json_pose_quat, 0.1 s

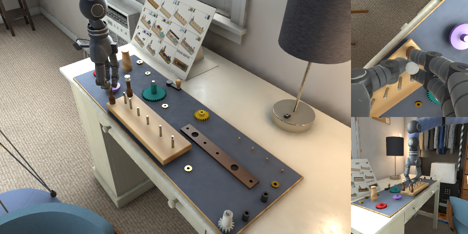R 568 -107 124, 0 0 -100, 56 83 0, 2, tips 0 -14 177, 15 9 177, -15 12 178. Base. Camera 402 -949 701, 33 67 -66, 89 -45 -1
{"arm": {"position": [0.568, -0.107, 0.124], "rotation": [0.001, -0.295, -0.955, -0.001], "gripper": 0.002, "thumb": [0.000, -0.014, 0.177], "index": [0.015, 0.009, 0.177], "middle": [-0.015, 0.012, 0.178]}, "base": [0.000, 0.000, 0.000]}

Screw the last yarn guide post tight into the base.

{"arm": {"position": [0.569, -0.106, 0.121], "rotation": [0.001, -0.464, -0.886, -0.001], "gripper": 0.000, "thumb": [0.000, -0.007, 0.174], "index": [0.015, 0.006, 0.176], "middle": [-0.015, 0.007, 0.176]}}
